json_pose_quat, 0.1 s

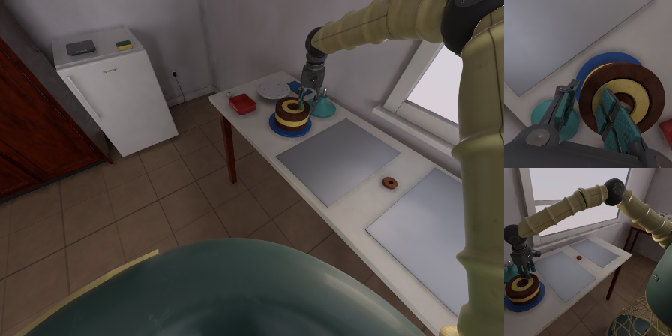R 872 158 118, 1 -6 -100, -20 98 -6, 40. Camera 117 34 602, 55 28 -79, 46 -89 0
{"arm": {"position": [0.872, 0.158, 0.118], "rotation": [0.002, -0.101, 0.994, -0.029], "gripper": 0.040}}

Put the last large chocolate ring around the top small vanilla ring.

{"arm": {"position": [0.872, 0.158, 0.122], "rotation": [0.002, -0.101, 0.995, -0.029]}}
